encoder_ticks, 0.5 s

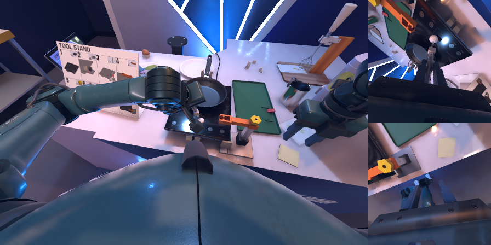R joints 51 78 -45 134 -91 100 68, 315 -307 212, 0 -1 -100, -27 -96 1, 48. L joints 66 25 -73 128 -140 94 -72, 414 2 223, 56 -26 -79, -17 89 -42, 18. Torso joints 414. Base. Head 4 54. Camera 102 5 552, 59 4 -81, 7 -100 0
2623,2934,1537,3570,1009,3188,2827,48,2801,2332,1220,3505,461,3120,1229,18,414,0,0,2048,2093,2662

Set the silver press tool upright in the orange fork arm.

2622,2934,1536,3570,1009,3186,2826,48,2964,2120,1084,3316,517,3163,1048,0,414,0,0,2048,2093,2662
